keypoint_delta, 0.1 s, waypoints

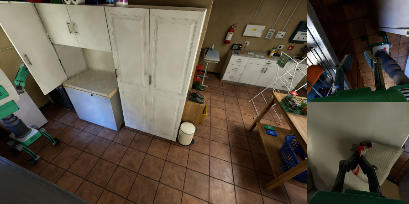R -1721 1092 2204, 18 87 47, -30 50 -81, 4. L -2385 1069 1089, 0 100 0, 35 0 94, 36. Base. Camera 2028, 1 63 78, 100 -2 0

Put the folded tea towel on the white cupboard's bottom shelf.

R517507530504487515508485525 L500500500500500500500501500 B501500500
